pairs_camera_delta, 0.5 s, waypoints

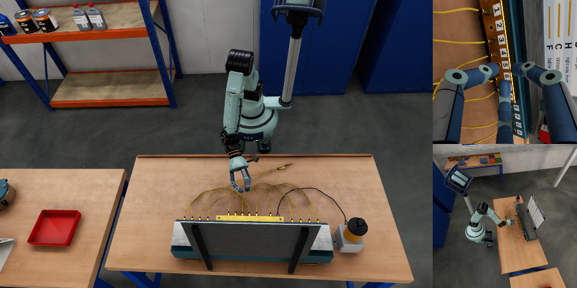R 130 204 1319, 26 94 -21, -69 3 -72, 20, tips 0 -18 147, 15 9 147, -15 9 147. Base. Camera 1310, -10 -62 -78

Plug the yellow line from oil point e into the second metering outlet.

position x=+95 y=-43 z=+37 rotation rx=+7.9 ry=-15.4 rz=-28.1 thumb thumb_x=+0 thumb_y=+1 thumb_z=+0 index index_x=+0 index_y=+0 index_z=+0 middle middle_x=-1 middle_y=+1 middle_z=+0
